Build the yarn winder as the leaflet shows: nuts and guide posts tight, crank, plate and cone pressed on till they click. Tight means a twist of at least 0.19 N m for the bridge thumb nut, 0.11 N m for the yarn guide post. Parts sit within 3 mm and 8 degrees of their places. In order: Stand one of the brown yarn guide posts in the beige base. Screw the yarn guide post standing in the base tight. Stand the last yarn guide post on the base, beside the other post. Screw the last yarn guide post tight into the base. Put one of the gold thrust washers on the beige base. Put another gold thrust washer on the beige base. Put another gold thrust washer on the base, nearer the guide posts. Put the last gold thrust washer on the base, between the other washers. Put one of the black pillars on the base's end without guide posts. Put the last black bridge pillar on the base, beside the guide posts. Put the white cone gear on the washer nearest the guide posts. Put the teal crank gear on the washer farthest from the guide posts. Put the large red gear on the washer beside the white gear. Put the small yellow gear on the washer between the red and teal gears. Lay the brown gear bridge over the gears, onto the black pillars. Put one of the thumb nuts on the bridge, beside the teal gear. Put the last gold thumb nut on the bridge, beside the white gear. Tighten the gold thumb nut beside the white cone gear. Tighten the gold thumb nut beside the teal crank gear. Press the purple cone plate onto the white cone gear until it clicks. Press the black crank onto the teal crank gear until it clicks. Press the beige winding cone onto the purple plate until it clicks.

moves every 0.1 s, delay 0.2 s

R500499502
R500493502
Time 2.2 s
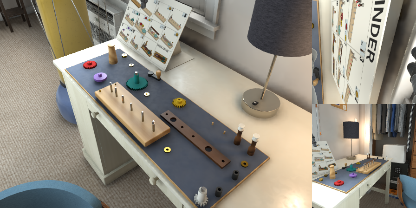C541 R503610562500600500574500567152t500408677i515590678m485590678e414480516

R500485501
R500474500
R499464500t500501500i500499500m500499500
R493462492500498500500t500509500i500491500m500491500e483477502
R484466479500495500500t500512500i500488500m500488500
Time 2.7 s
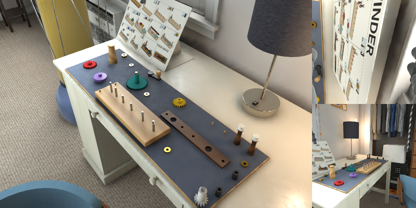C541 R503600562501600500574500568152t500408677i515590678m485590678e411475516

R475476467500492500500t500511499i500489499m500489499
R471489461500490501500t500508499i500490499m500490499
R469499458500488501500t500506500i500489500m500489500e466496483
R470504458500487501500t500506500i500488500m500488500e466497483
R470505459499486500500t500506500i500488500m500488500e467501483
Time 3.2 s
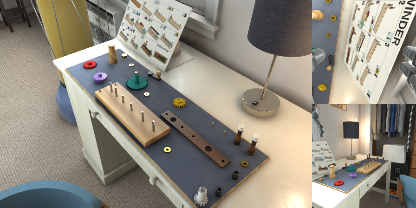C541 R492591547501600500564499577128t500423676i515574678m485574678e396468511

R470506460499485500500t500507500i500488500m500488500e467502484
R470506459499485500500t500508500i500488500m500488500e468502486
R470505458499485501500t500509500i500488500m500488500e468502487
R470505458500484501500t500509500i500488500m500488500e469502488
R470506458500483500500t500509500i500488500m500488500e469503489
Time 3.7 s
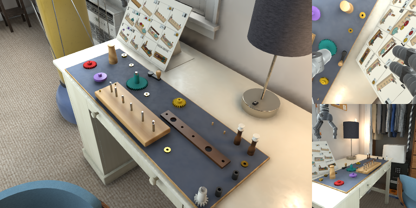C541 R474594521501600500538500592096t500435677i515553678m485553678e373467501

R470506459499483500500t500509500i500488500m500488500e467514483
R469506458499483500500t500510500i500488500m500488500e466520481
R469506457499482500500t500510500i500488500m500488500
R470505458499482500500t500512500i500495500m500495500e469518486
R471505459499482501500t500512500i500495500m500495500e470521485
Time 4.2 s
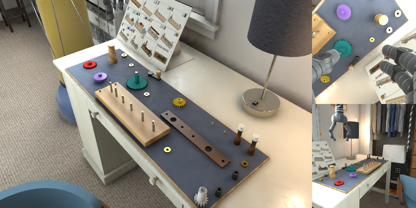C541 R459598499501600501510499600067t500448677i515537678m485537678e358471495

R470506459499482501500t500512500e474515490
R470505458499482500500t500503500i500499500m500499500e475508494
R470504459499482500500t500506499i500493499m500493499e473515492
R470505459499483500500t500505500i500499500m500499500e474521490
R469507459499483500500t500507499i500496499m500496499
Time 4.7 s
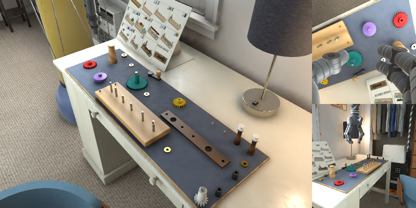C541 R441602474501600501472500596046t500463677i515530678m485530678e338479488

R470505458499483500500t500514497i500492498m500492498
R471504459499483501500t500501500i500502500m500502500
R471504459499484501500i500504501m500504501e484514495
R470504458499485500500e483518494
R470505458499486500500
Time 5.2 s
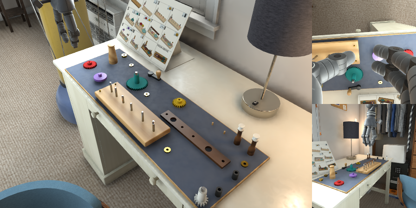C541 R424606450501600501443499582035t500471676i515528677m485528677e326486486

R470505459499486500500
R470505459499487500500
R471505459499488500500e493519494
R474508463499490500500
R478513469499492500500
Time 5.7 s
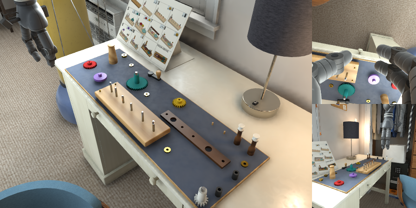C541 R408609427501600502424500566039t500468676i515530678m485530678e319492484

R485515480498494501500
R493514491
R497509498
R499503501499500500500
hold
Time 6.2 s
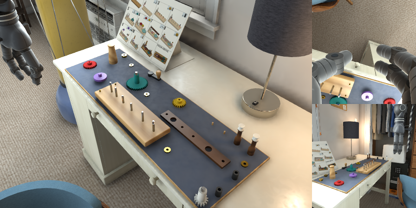C541 R401617417500600501419500559039t500468676i515530678m485530678e319497483

hold
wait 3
R500497503
R501496503
hold
R500498502
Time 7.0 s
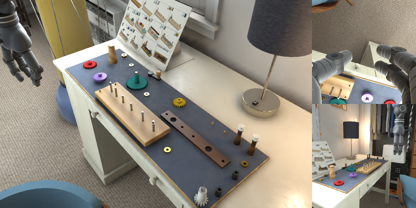C541 R401617417500600500419500559039t500468676i515530678m485530678e318498482

hold
hold
B500499501
B499496502
B499492504
B498489506
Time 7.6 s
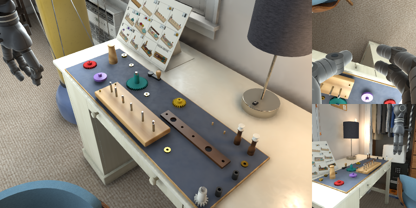C541 R401617417500600500419500558039t500468676i515530678m485530678e318498482

B498486507
B497483509
B497479511
B496476512
B496473513
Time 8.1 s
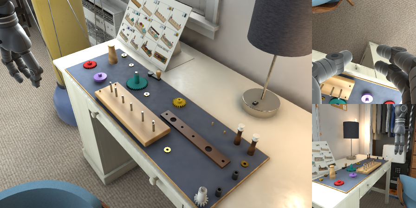C541 R401617414500600500418500557039t500468676i515530678m485530678e317498478

B496470515
B495467517
B495465519
B495463519
B494460520
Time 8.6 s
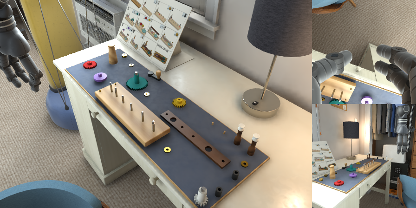C541 R403617407500600500414500551039t500468676i515530678m485530678e314498464

B494458522
B494456523
B494454523
B493453524
B493453524
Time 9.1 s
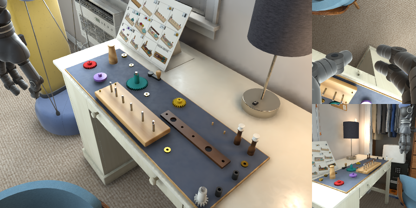C541 R405617399500600500411500545039t500468676i515530678m485530678e313498451

B493451525
B493451525
B493450526
B493450526
B493450526
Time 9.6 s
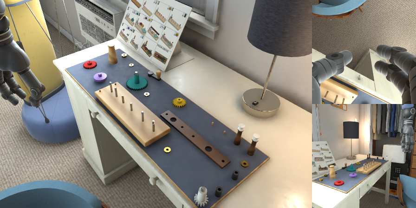C541 R408617389500600500407500537039t500468676i515530678m485530678e312498432

B493450525
B494451525
B494452525
B493452524
B493454524
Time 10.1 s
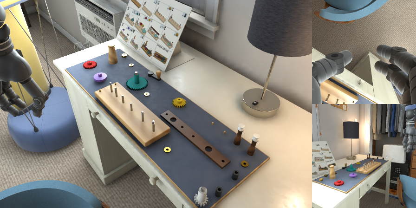C541 R414617377500600501404500527039t500468676i515530678m485530678e313498408

B494456523
B494457522
B494458521
B494461520
B495464519
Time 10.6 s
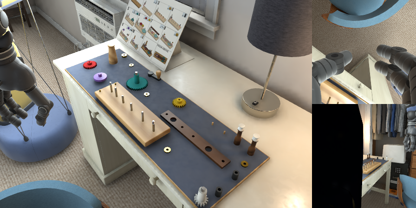C541 R418617369500600500402500519039t500468676i515530678m485530678e316498394

B495466518
B496468516
B496471515
B496474513
B496478511
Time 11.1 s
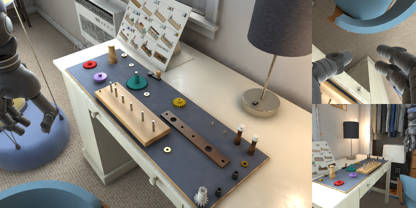C541 R423617362500600500401500512039t500468676i515530678m485530678e319497380

B497481510
B498484509
B498487507
B498490505
B499494503
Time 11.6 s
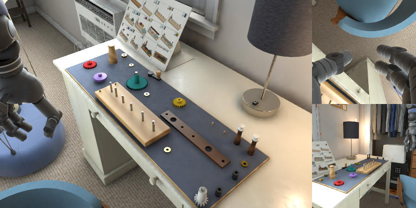C541 R426617358500600501400500508039t500468676i515530678m485530678e321497371

hold
B500498501
B501495503
B502492506
B503489509
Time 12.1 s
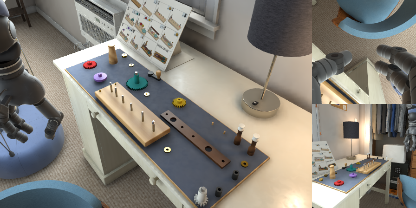C541 R427617357500600500400500507039t500468676i515530678m485530678e322497369

B503485511
B504481514
B504478516
B505475518
B506472521
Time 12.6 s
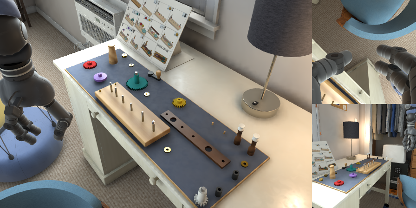C541 R433617356500600501400500503039t500468676i515530678m485530678e328498364

B507469523
B507466525
B508464527
B509462528
B509459529
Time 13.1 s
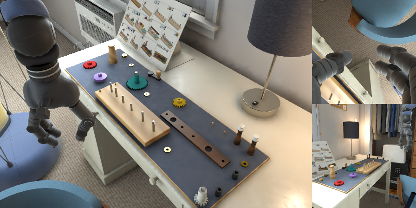C541 R448617354500600501400500495039t500468676i515530678m485530678e342498354

B509457532
B510456533
B510454534
B510453535
B511452535
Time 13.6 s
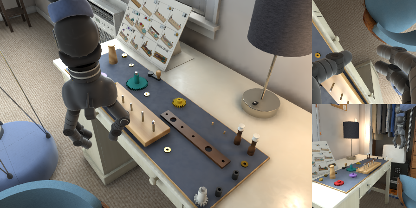C541 R470617354500600501402500483039t500468676i515530678m485530678e368498339

B511451536
B511451536
B512451536
B512451536
B511451536
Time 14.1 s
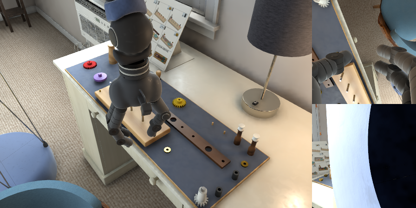C541 R494617356500600501405500470039t500468676i515530678m485530678e396498328

B511451536
B511453535
B510454534
B510455533
B510457532
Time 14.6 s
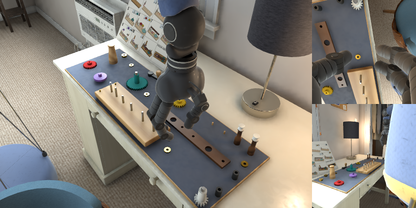C541 R516617362500600501409500458039t500468676i515530678m485530678e418498322

B509459531
B508461529
B508463527
B508465525
B507468524
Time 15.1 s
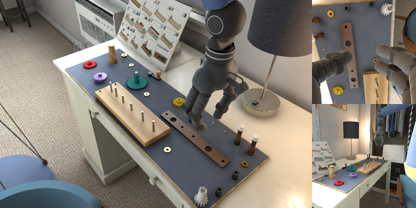C541 R536617370500600500415500448039t500468676i515530678m485530678e443497319

B506471521
B505474519
B505478517
B504481515
B503484512
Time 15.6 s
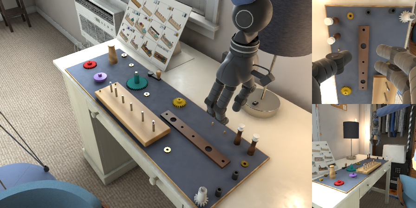C541 R550617376500600500419500441039t500468676i515530678m485530678e462497317

B503487509
B502491506
B501494504
hold
hold
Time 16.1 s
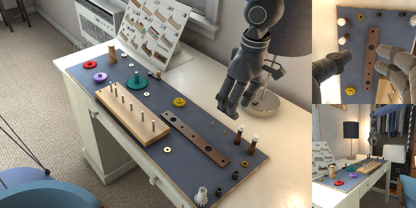C541 R556617380500600500422500437039t500468676i515530678m485530678e471497318

R499499501i500499500m500499500
R503505505t500502500
R508513509t500506499i500496499m500496499e511518514
R513521515500499500500t500502500i500499500m500499500e515528519
R517528518500498500500t500505499i500495499m500495499e517527528
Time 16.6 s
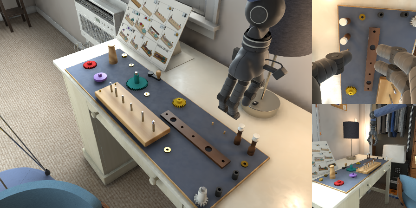C541 R557618381500600501422500437038t500469676i515529678m485529678e472498319

R518531519500498499500t500498501i500501501m500501501
R517529519e515527529
R512524514500499499500e512531521
R507518508i500501500m500501500
R502510502
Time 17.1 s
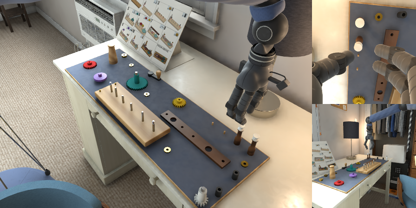C541 R567633390499600500424500436034t500471676i515527678m485527678e480510332

hold
hold
hold
R498507502
R497516502
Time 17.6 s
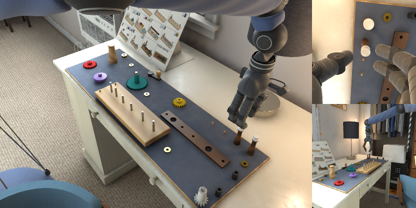C541 R569638392500600500424500435035t500470677i515528678m485528678e481516334

R497520502
R498517502
R498512501
R498507500
R499503500
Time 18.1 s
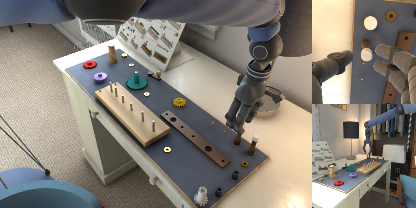C541 R568647393499600500424500435035t500470677i515528678m485528678e482521336

R499501501
R498500501
hold
hold
Rt500505500i500496500m500496500
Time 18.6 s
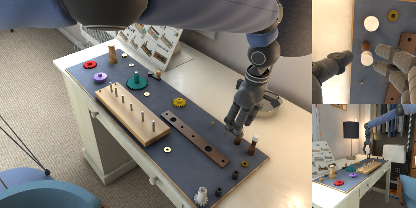C541 R568649393500600500424500435035t500470677i515528678m485528678e482522336

Ri500495500m500495500
Rt500506500i500495500m500495500
Rt500506500i500495500m500495500
Rt500505500i500495500m500495500
Rt500506500i500495500m500495500
